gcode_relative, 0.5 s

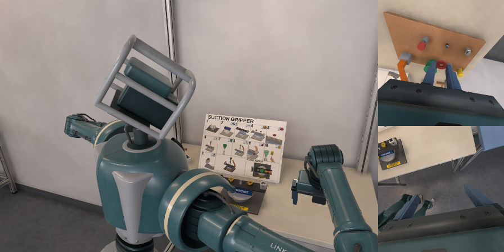R 398 -300 1104, 34 18 -92, 47 -88 1, 110. L 314 468 907, 28 16 -95, -50 87 0, 25. Base. Camera -257 -634 1644, 52 76 -39, 81 -59 -6

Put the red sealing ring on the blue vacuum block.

T2 G91 G1 X49.1 Y-105.9 Z39.8 A1.1 B2.0 C-18.5 S0.0
